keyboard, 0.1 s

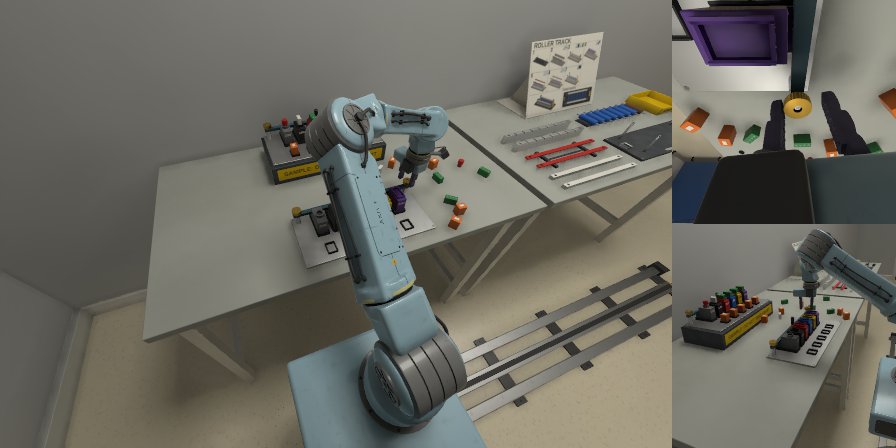R 234 548 632, -1 100 -1, -54 0 84, 38. Base. Head -20 50. Camera 616, 0 77 64, 100 0 0

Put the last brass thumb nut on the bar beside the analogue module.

> d3 q8
